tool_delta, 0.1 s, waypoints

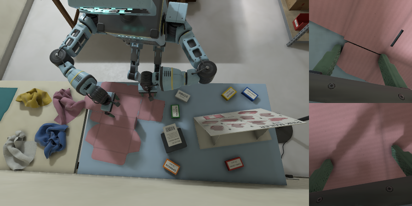R -313 964 321, 13 99 -2, -18 0 -98, 110. L -95 966 406, -4 100 0, -100 -4 -2, 71. Base. Camera 980, -6 94 34, 100 6 0

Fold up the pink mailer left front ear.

R500498511500501500500 L502506497497487500499 B500500500
